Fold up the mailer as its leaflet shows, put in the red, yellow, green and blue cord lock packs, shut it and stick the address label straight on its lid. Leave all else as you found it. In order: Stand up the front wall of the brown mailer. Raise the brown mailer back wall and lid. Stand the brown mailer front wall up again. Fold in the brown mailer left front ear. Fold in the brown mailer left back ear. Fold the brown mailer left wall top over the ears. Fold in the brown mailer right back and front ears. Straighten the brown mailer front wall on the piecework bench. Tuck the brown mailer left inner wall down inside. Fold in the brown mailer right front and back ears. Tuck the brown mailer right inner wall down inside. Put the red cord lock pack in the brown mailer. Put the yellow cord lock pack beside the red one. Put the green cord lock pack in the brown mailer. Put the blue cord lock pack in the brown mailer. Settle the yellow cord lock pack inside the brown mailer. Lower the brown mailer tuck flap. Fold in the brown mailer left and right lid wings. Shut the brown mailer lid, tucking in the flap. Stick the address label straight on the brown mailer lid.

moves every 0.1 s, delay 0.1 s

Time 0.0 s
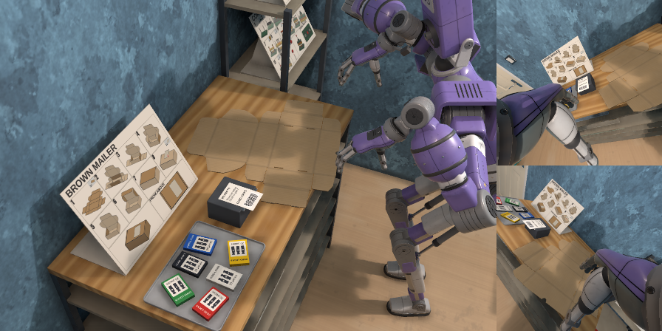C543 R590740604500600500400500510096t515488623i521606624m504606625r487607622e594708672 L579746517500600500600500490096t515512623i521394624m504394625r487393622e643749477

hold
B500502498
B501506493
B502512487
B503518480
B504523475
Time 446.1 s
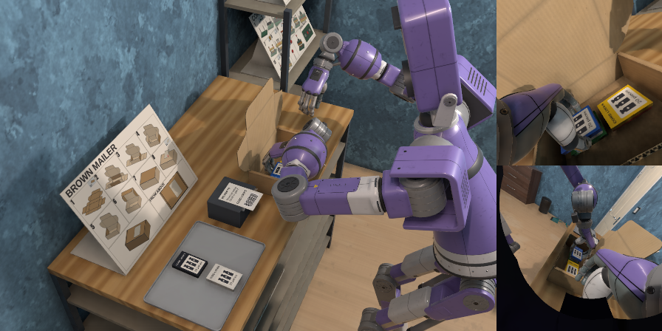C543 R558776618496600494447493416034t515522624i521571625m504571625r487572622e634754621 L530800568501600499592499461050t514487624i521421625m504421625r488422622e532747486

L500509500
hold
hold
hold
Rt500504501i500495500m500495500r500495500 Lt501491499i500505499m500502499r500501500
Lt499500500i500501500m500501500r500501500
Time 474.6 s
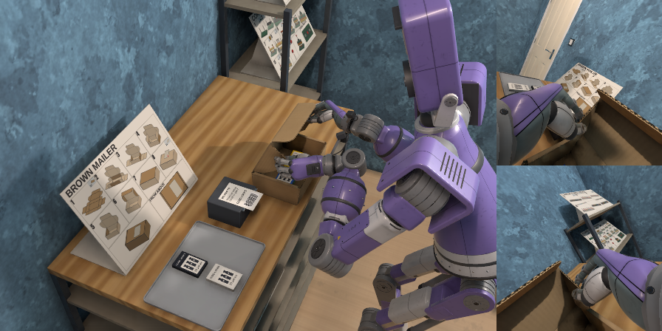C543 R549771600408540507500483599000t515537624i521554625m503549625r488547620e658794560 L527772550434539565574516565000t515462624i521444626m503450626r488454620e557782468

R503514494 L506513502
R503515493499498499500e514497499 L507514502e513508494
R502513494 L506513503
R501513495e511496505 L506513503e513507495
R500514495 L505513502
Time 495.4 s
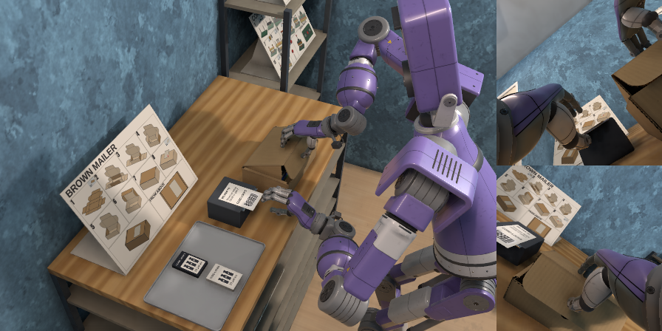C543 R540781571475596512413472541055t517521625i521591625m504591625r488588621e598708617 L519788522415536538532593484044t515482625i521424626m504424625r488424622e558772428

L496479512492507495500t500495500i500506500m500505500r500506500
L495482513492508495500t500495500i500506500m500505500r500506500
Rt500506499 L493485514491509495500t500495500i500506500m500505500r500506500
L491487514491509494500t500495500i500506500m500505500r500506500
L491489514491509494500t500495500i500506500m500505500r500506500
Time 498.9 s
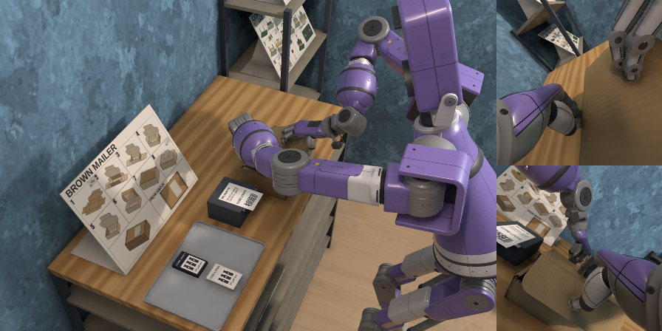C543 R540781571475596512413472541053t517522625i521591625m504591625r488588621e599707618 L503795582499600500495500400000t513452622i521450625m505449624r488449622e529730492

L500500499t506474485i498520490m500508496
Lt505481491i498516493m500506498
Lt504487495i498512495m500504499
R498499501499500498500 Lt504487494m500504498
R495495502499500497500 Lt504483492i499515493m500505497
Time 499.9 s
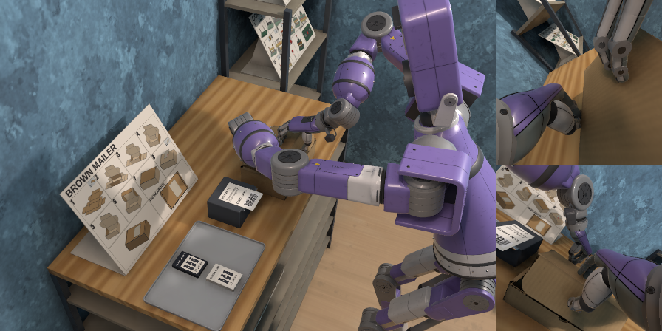C543 R538779572482598509412480542053t517521625i521589625m504589625r488588621e600704618 L503795581499600500496500400000t513451622i521449625m504448624r488449622e529730492

R496503502t501507499
R498503501501500501500
Lt508469479i497524487
R499501501500500501500
hold
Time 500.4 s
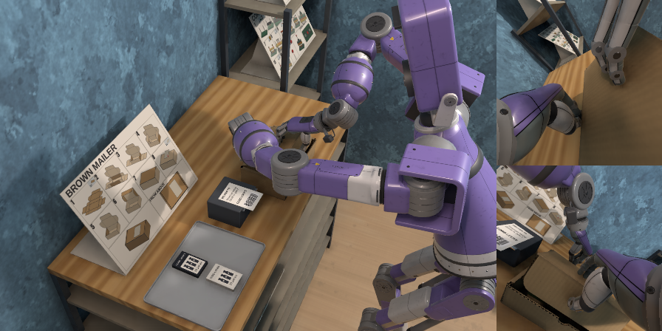C543 R537780572481598509412479542053t517521625i521589625m504589625r488588621e599704618 L503795581499600500496500400000t513449621i521451625m503448624r488449622e529730492

hold
R499503501501501502500
R500506500502501504500
R501507500503500505500
R501508499503500505500
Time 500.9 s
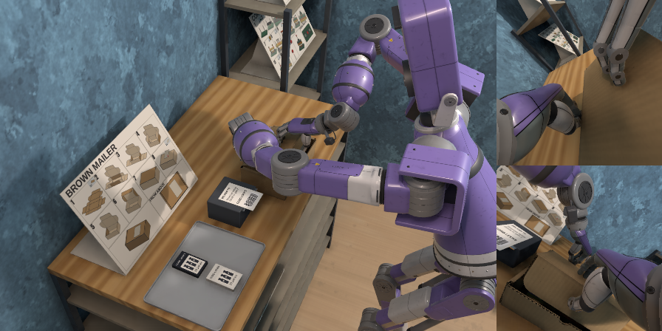C543 R537781572478597511413475542052t517521625i521589625m504589625r488588621e599706618 L503795581499600500496500400000t512449621i521451625m503448624r488449622e529730492

R501508499503500505500
R501508499503500505500
R501506500502500504500
hold
hold
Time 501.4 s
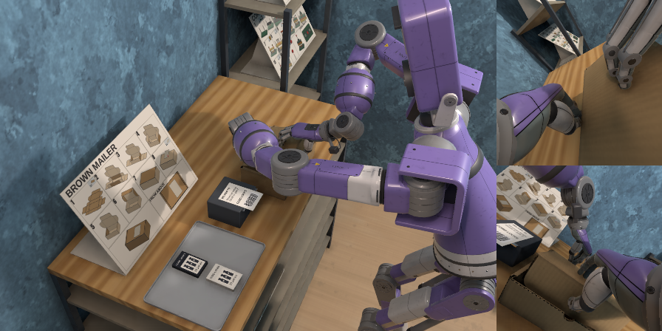C543 R538784572470594515415467540052t517522625i521589625m504589625r488588621e597710617 L503795581499600500496500400000t512449621i521451625m503448624r488449622e529730492

R499500501499500498500
R499499500498500495500t500502500
R499500500497500495500t500499500i500501500
R500503499497500495500m500501500r500501500
R501505499497501495500t500501500i500502500m500502500r500502500
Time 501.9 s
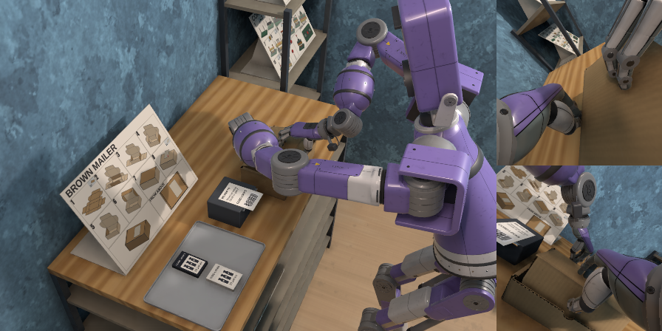C543 R538784572475596512413472541056t517519625i521590625m504590625r488588621e598709617 L503795581499600500496500400000t512449621i521451625m503448624r488449622e529730492

R501507500497500494500t500500499i500503500m500502500r500503500
R501508500497500494500t500497500i500504500m500503501r500505500
R502508500497500494500t499485500i500510500m500509501r500509500
R502508499497500495500t499483500i500510500m500510501r500506500
R501508500497500495500i500504499m500509500r500502500
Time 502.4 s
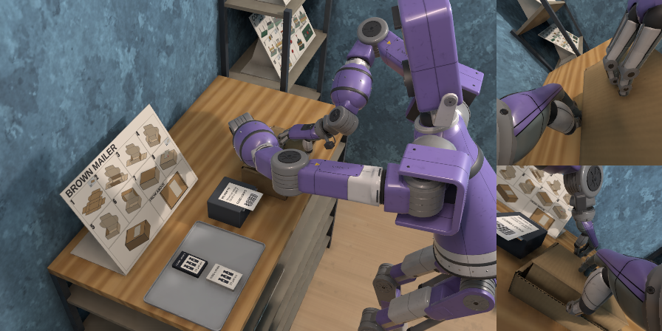C543 R539787571485599507411483543075t516510625i521600626m504599625r488597621e598708617 L503795581499600500496500400000t512450621i521451625m503448624r488449622e529730492

R501508500t499494499i500498500r500498500
R500507501499500497500i500500499m500501501r500496500
R501507500m500499501
Ri500502498m500496500
R501503500i501503498m500495500
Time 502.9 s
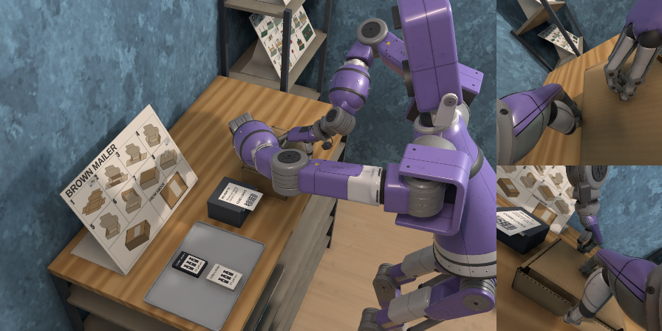C543 R539789571489599505411488543087t515501624i521600626m504605625r488594621e598709617 L503795581499600500496500400000t512450621i521452625m503448624r488449622e529730492

R501503500i501503497m500494500
Ri501505496
Ri500503496m500494501
Ri500499500m500493501
Ri499495502
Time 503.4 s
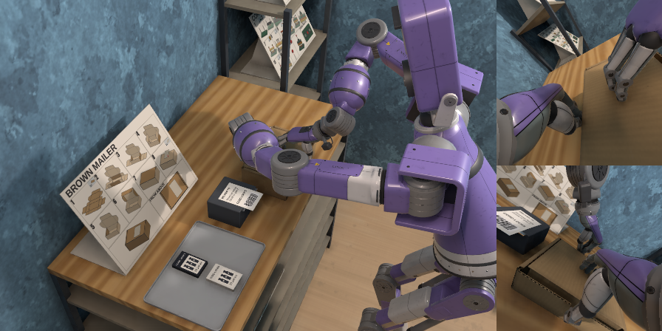C543 R539790571489599505411487543088t515501624i522603623m504604625r488594621e598709617 L503795581499600500496500400000t512450621i521452625m503448624r488449622e529730492

R502504500i500493502m500492501
R502505499i500494501m500491501
R501505499i500495501
R501506499m500493501
R501506500
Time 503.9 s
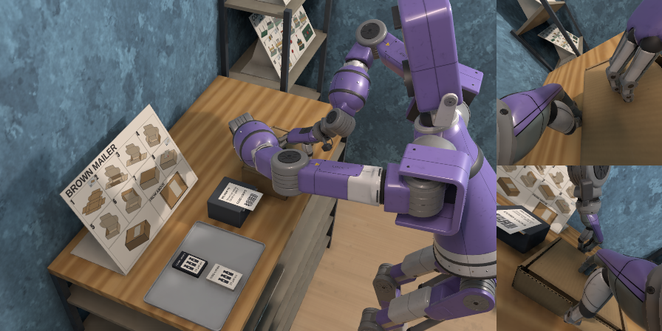C543 R539791571489599506411487543081t515501624i521594625m504599625r488594621e597710617 L503795581499600500496500400000t512450621i521452625m503448624r488449622e529730492

R501507500i500499500
hold
R500500500500500500500
R501500500499500498500m500496502
Rm500498501
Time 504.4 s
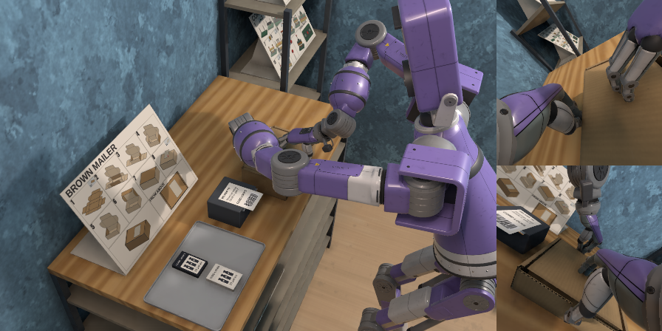C543 R539791571487599506411486543080t515501624i521593625m504597625r488594621e597710617 L503795581499600500496500400000t512450621i521452625m503448624r488449622e529730492

hold
Rm500500501
hold
R501501500499500499500m500501500 L499499500
R501496500499500498500 L498491500
R500489500m500502500 L496481501
R501482500m500501499 L495474500
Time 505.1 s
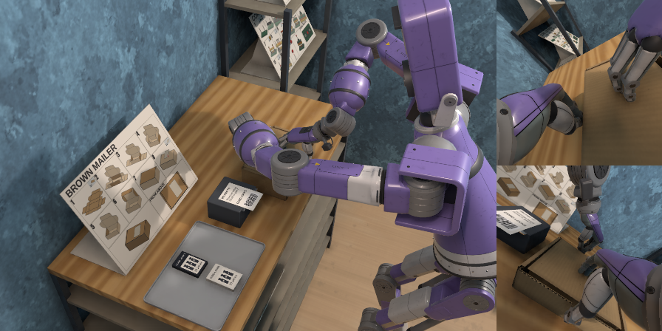C543 R539790571490599505410488543080t515501624i521593625m504598626r488594621e598709617 L503793581499600500496500400000t512450621i521452625m503448624r488449622e529729492

R502480501m500499499 L496472498
R501486501m500498499 L498480498
Rm500497500
Rm500496500
R500500501
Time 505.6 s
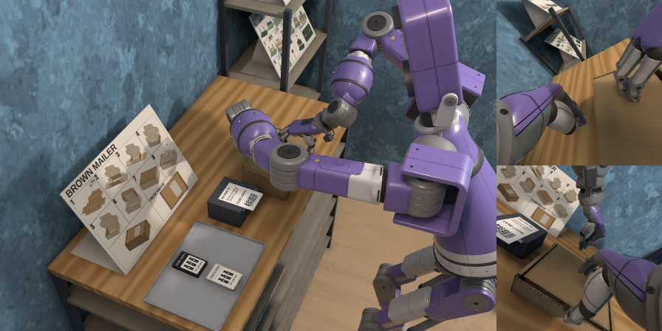C543 R540782571490599505410489543079t515501624i521593625m504597625r488594621e600704618 L502783581499600500496500400000t512450621i521452625m503448624r488449622e528724490

R500499501t500504500i500497500r500497500 L500499499t508470480
R499498503500496500500t500506500i500494500m500495500r500494500 L499493489503497502500t506480488i498513493m501504497r499495500
R498497506500493500500t500506500i500494500m500495500 L499486478507493505500t504506499i500493499m500490500r499485501e487483457
R498495506500491500500t500506500i500494500m500495500r500494500 L500484473510492506500t502528504i499477502m499481501r500480501
R498494506500491501500t500505500i500494500m500495500r500495500 L502485474510492505500t501532505i499475503m500485501r501487499
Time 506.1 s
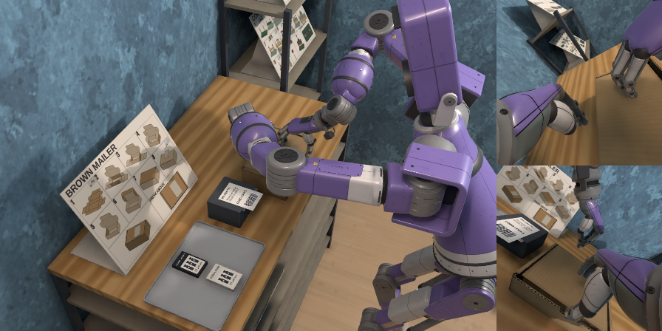C543 R539782573490599504408489538068t515506624i521588625m504590625r488589621e603703619 L501779576495600505501505400000t514448619i524453623m503445624r487443622e525720481

R498496507500491501500t500505500i500494500m500495500r500495500 L503489476509491505500i499481501m501488501r501490499
R498496508499491500500t500505500i500495500m500495500r500495500 L504492477510491506500
R498496507499491499500t500504500i500495500m500495500r500495500 L506495479510492505500
R498496507500491500500t500504500i500495500m500495500r500495500 L508496479510492505500
R497496508500491500500t500504500i500495500m500495500r500495500 L508498479511491506500t500501500m500499500e505526464
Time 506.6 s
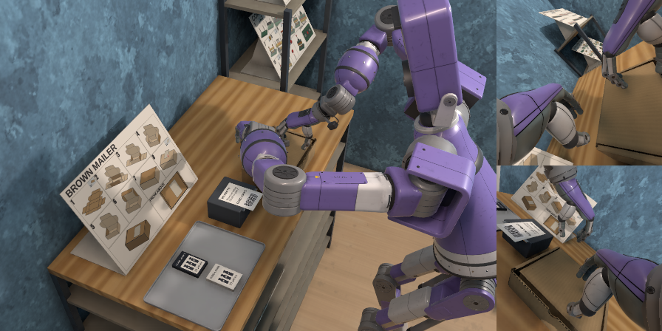C543 R538779576489599502403489521052t515514624i521579625m504582625r488580621e611701623 L502773564482596522515525404038t515480624i522426625m504427625r488426622e523714458

R497495508500492500500t500504500i500495500m500495500r500495500 L506497480511490507500
R498496507500492500500t500504500i500495500m500495500r500495500 L506496480511490507500
R497496507500491500500t500503500i500495500m500495500r500495500 L506496480511491507500
R497496507500491501500t500504500i500496500m500495500r500496500 L506496480511490507500
R496497507500491501500i500496500m500495500r500496500 L505497480510490507500
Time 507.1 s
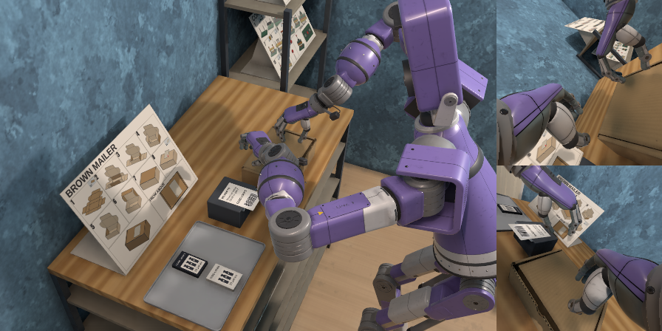C543 R537777580489599500401489505038t515519624i521571625m504574625r488572621e617698624 L506771553465586536526547416039t515480624i521426625m504426625r488425622e528731440

R496497507500491500500t500504500i500496500m500495500r500496500 L505498480510490507500
R495497507500491500500t500504500i500496500m500495500r500496500 L506500480511490507500
R496498506500490500500t500504500i500496500m500495500r500496500 L507504481511490507500
R495498505500490500500t500504500i500496500m500495500r500496500 L509507483511491507500e517524487
R495498505500491500500t500504500i500495500m500495500r500496500 L509509484510491507500
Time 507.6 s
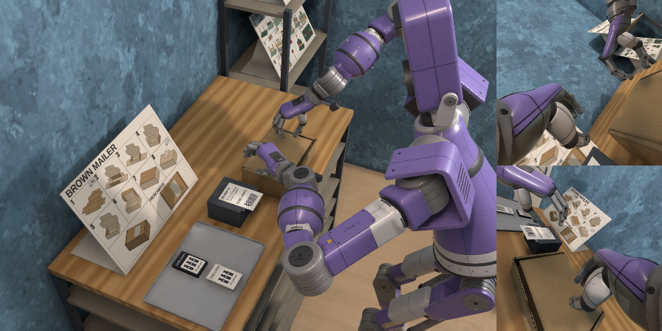C543 R534775584488599498402488486026t515525624i521564625m504566625r488566621e619694624 L509769542447572545534566433039t515480624i521426625m504426625r488425622e537745429

R495499506500491499500t500504500i500495500m500495500r500496500e493484492 L509511484510490506500
R495499506500490499500t500504500i500495500m500495500r500496500 L509512484510490506500
R494498505500491500500t500504500i500495500m500495500r500496500 L509512485510491507500
R493497505500493502500t500504500i500495500m500495500r500496500 L507510488509492506500
R495497504500494501500t500504500i500495500m500495500r500496500e483478479 L507508490507493505500
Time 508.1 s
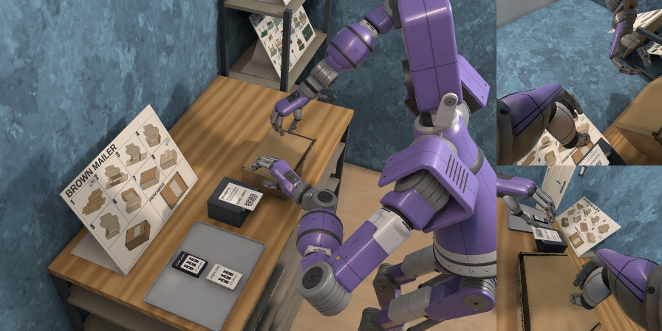C543 R531774587489599496406489469012t515531624i521557625m504558625r488560621e613683617 L514774533431555547534582453039t515480624i521426625m504426625r488425622e547757424

R498499504500494499500t500504500i500495500m500495500r500496500e490489488 L506507492506494504500
R499499504500493499500t499505500m500495500r500495500 L506508491507494504500
R497499505500492500500t499505500m500497500r500495500e497503500 L507511488508492505500
R495498506500491500500t500505500e497505502 L508515487509492506500
R495499506500491499500t500505500 L508519489509492506500
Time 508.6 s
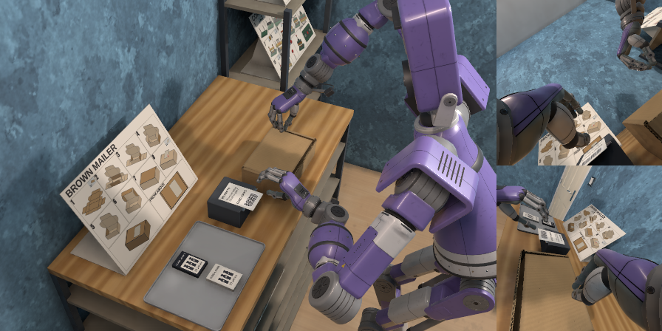C543 R530773589489599495410488458000t515537624i521551626m504551625r488553622e608678612 L517777528422544545532589468039t515480624i521426625m504426625r488425622e554766425

R495498506500491500500t501504499i500497499m500499499e495505501 L505520492507493505500
R495499506500491500500t502517493i499489495m500495497 L501521493506494504500
R495498506500491500500t504530484i498481491m501491495e496508503 L495519496505496503500
R494498506500490500500t506540475i497475486m501489493 L489517499503497502500
R496499505500492500500t507537476m501489494 L488512501
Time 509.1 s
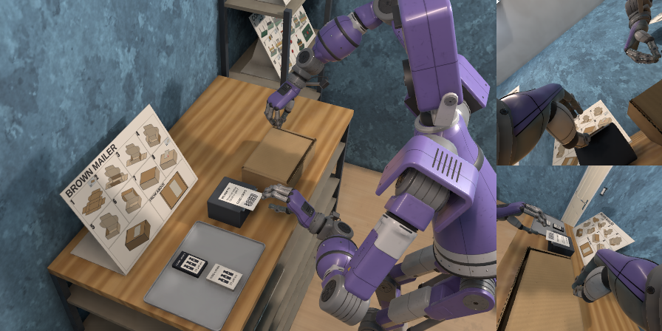C543 R527772592491599493420488441000t514544623i521550625m504548624r488551621e606681612 L518788523413529539526596487039t515480624i521426625m504426625r488425622e560774429

Rt507535477 L494505501501499500500
R499499500t507534478
Rt507533479
Rm502491495
hold
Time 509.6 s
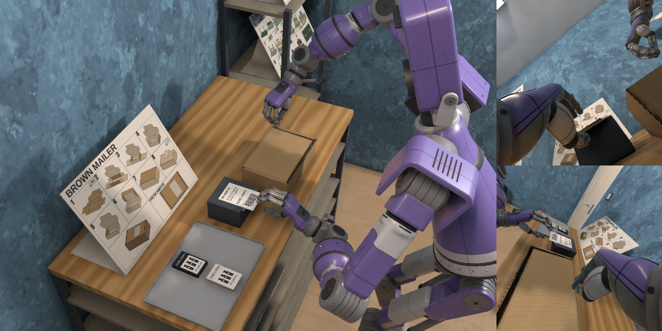C543 R525772594491599492424488436000t513548621i522550625m503547624r488551621e604683612 L515791523412527538525596489039t515480624i521426625m504426625r488425622e560775431

Rt507532479m501490494
hold
hold
R500500499
hold
hold
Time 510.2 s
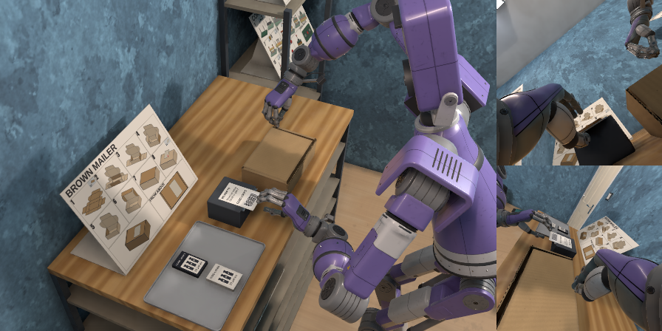C543 R525772593491599492424488436000t515548622i522550625m506548624r488551621e604683612 L515791523412527538525596489039t515480624i521426625m504426625r488425622e560775431

R500499500
hold
R500500500 L499500500
L496501502
L492502503e494499504
L490502504
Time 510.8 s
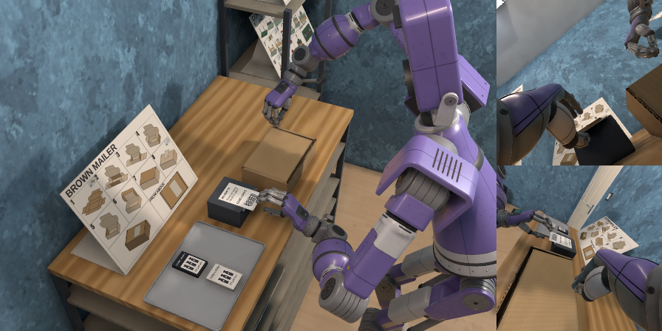C543 R525771593491599492424488436000t515548622i522550625m506548624r488551621e604682612 L515791523412527538525596489039t515480624i521426625m504426625r488425622e560775431

L490502504
L491502505
L492501505
L495501503
hold
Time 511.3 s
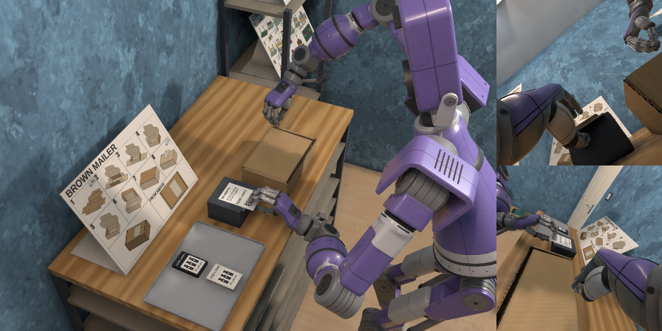C543 R525771593491599492424488436000t515548622i522550625m506548624r488551621e604682612 L510792525412527538525596489039t515480624i521426625m504426625r488425622e557775434

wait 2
Lt500495500i500504500m500505500r500505500
hold
Lt500495500i500504500m500505500r500505500
Lt500496500i500504500m500506500r500505500
Lt500496500i500504500m500505500r500505500
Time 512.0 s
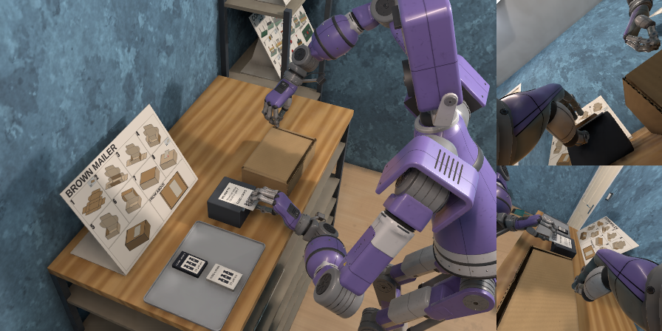C543 R525772593491599492424488436000t515548622i522550625m506548624r488551621e604682612 L509792526412527538525596489031t515476624i521430625m504430626r488430622e557775434

Lt500496500i500504500m500506500r500505500
Lt500496500i500504500m500506500r500505500
Lt500496500i500504500m500506500r500505500
Lt500496500i500504500m500506500r500505500
Lt500496500i500504500m500506500r500505500
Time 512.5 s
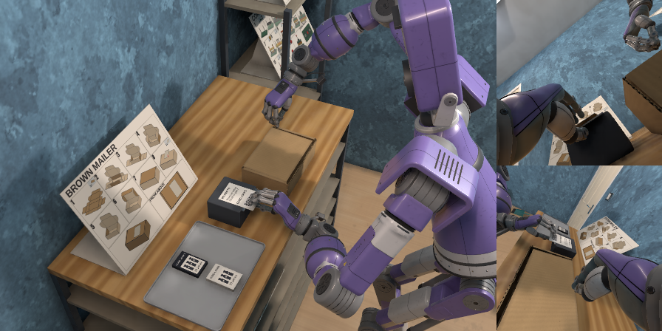C543 R525772593491599492424488436000t515548622i522550625m506548624r488551621e604682612 L509792526412527538525596489016t515470624i521437625m504440626r488439622e557775434

Lt500496500i500504500m500506499r500505500
Lt500496500i500504500m500506499r500505500
Lt500496500i500504500m500501500r500506500
Lt500495500i500505500
Lt500495500i500505500
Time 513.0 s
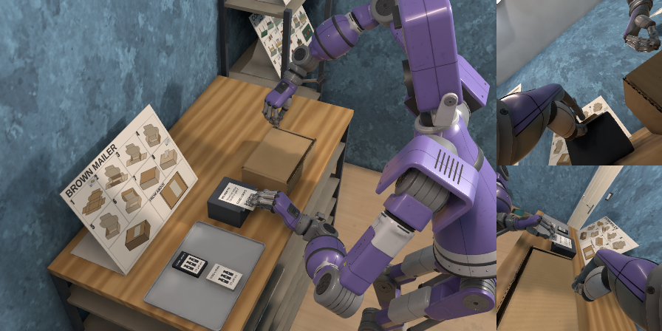C543 R525771593491599492424488436000t515548622i522550625m506548624r488551621e604682612 L509792526412527538525596489004t515464624i521443625m504447626r488447622e557775434

Lt500495500i500505500r500501499
Lt500497499i499501499m500503499r500502499
L499500500t501491496i499504497m500505498r500503499
Lt501484493i499508496m501506497r500503499
Lt501483493
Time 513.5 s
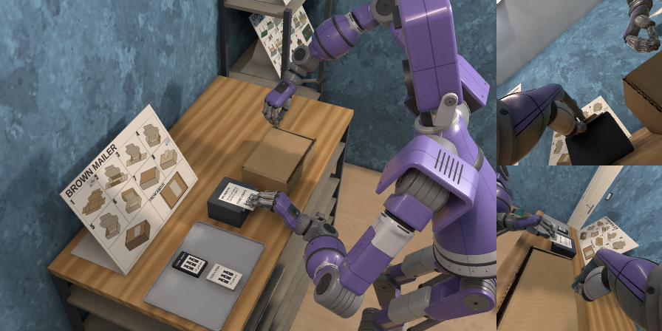C543 R525772593491599492424488436000t515548622i522550625m506548624r488551621e604682612 L509792526412527538525596489000t515461625i521447625m504447626r487448622e557775434

Lr501503499
L500499500
L501497499t501485494
L501495499r500503498
L502494499
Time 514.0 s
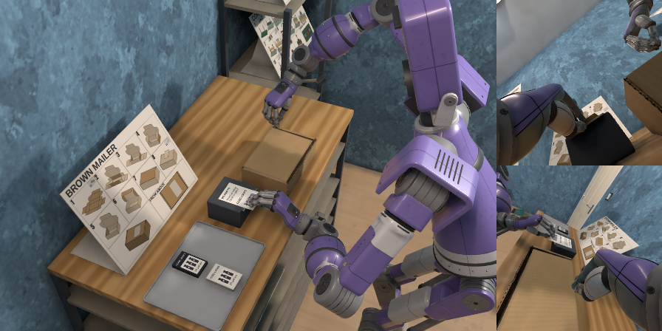C543 R525772593491599492424488436000t515548622i522550625m506548624r488551621e604682612 L509792526412527538525596489000t516459624i521448624m505447625r488449622e557775434

L502494499m500505497r500502499
L502495499
L502495500
L502495499
L502494499
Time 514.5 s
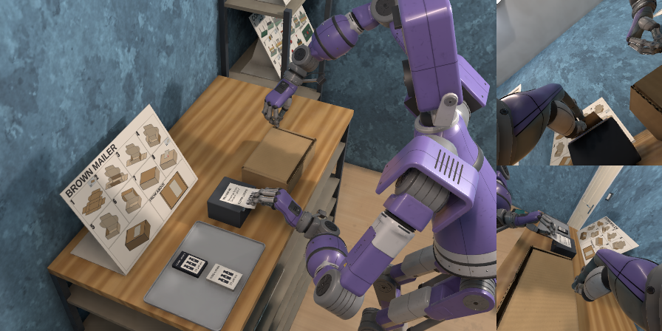C543 R525772593491599492424488436000t515548622i522550625m506548624r488551621e604682612 L510788525412528538525596489000t516458623i521447625m504448625r488451621e557774433

L502494499
L501495499
L501495500
L502494500
L502494499
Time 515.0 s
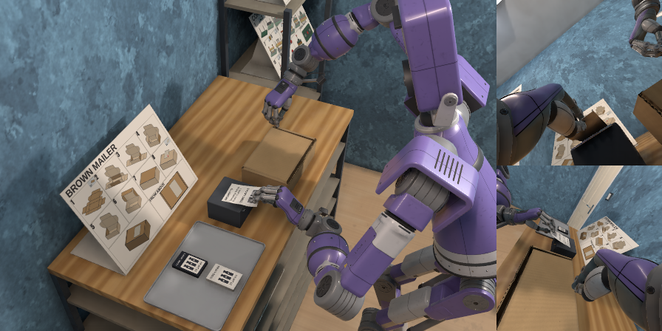C543 R525771593491599492424488436000t515548622i522550625m506548624r488551621e604682612 L511786525412528538525596489000t516458623i521447625m504448625r488451621e557773432

L502495499
hold
hold
L500499500
L502494501
